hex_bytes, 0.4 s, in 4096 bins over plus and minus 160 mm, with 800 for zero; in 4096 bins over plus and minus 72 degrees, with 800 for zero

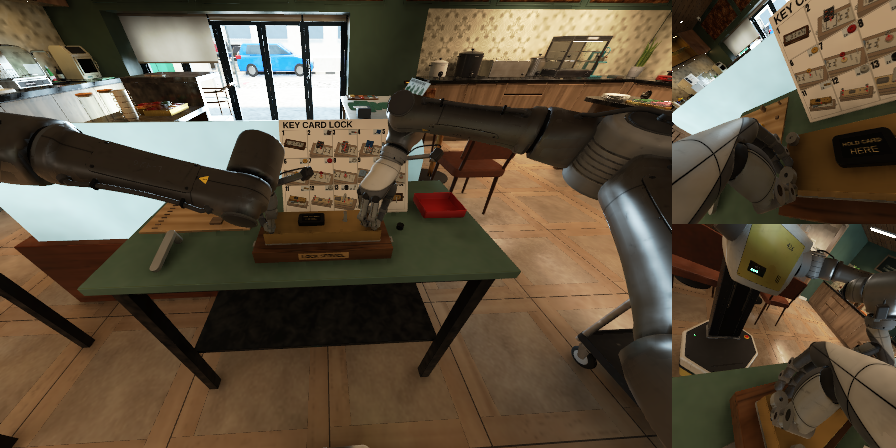R 102 345 456, 1 100 0, -70 1 -72, 21, tips 15 31 134, 26 69 135, 6 68 135, -11 47 60. L -169 346 442, 0 100 0, 53 0 -85, 21, tips 15 -31 134, 26 -69 135, 7 -69 135, -11 -47 60. Base. Camera 443, 0 62 79, 100 0 0

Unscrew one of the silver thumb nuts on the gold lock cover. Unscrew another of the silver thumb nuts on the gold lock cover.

8018007F88007FCBFBAF67F27CB80080283D80180D8488008007DD86B7FE8057F67FD800BF5AF17F283F8028007C78008007AE803800822868800800800
